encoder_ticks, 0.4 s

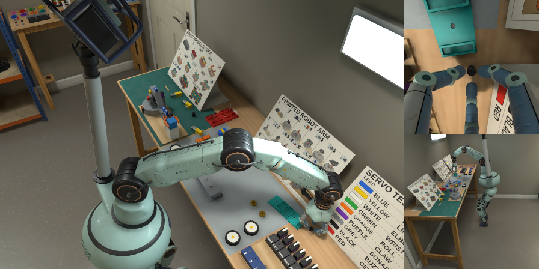R joints 32 53 62 5 58 -4, 533 -347 882, 0 0 -100, 86 -50 0, 22, tips 0 -19 147, 17 10 147, -16 10 146. Torso joints 279. Base. Camera -142 -716 2008, 34 63 -70, 88 -48 -1
2415,2652,2753,2104,2713,1997,22,0,-19,147,17,10,147,-16,10,146,279,0,0,2048

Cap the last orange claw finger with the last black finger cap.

2414,2666,2755,2105,2697,1996,23,0,-19,147,17,10,146,-16,10,146,279,0,0,2048
